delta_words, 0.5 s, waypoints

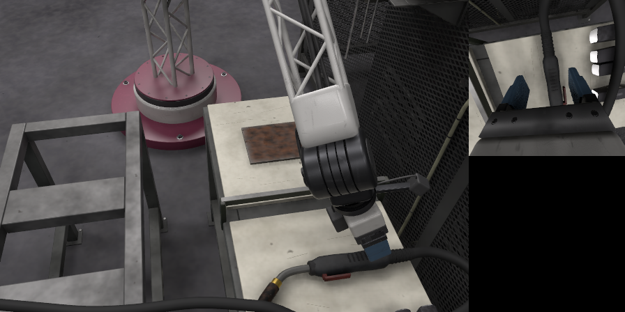R 233 643 416, 42 90 -6, 16 -14 -98, 70. Camera 736, 0 73 68, 100 0 0

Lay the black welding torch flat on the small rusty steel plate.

R left 1 down 50 near 14 cw 1 close 18
